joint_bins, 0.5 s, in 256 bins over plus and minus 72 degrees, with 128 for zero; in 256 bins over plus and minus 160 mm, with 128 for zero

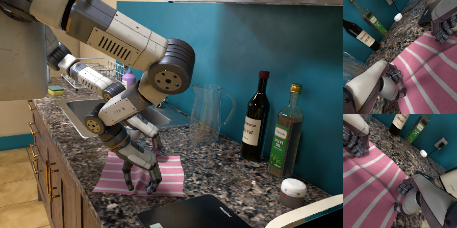R joints 66 22 -135 112 -163 85 -35, 314 -106 15, 0 0 -100, 93 -37 0, 29, tips 15 23 125, 21 68 125, 4 68 125, -12 68 122, -28 70 109. L joints 35 38 -77 96 21 -41 39, 402 57 15, 0 0 -100, -82 57 0, 29, tips 15 -25 124, 21 -68 125, 4 -69 125, -12 -68 122, -28 -70 109. Torso joints 792. Camera -14 -786 466, 49 82 -31, 87 -49 7

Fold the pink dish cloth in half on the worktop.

128 128 128 128 128 128 128 34 128 131 128 128 122 128 128 122 128 128 122 128 128 121 128 128 128 128 128 128 128 128 41 128 124 128 128 132 128 128 133 128 128 134 128 128 135 128 128
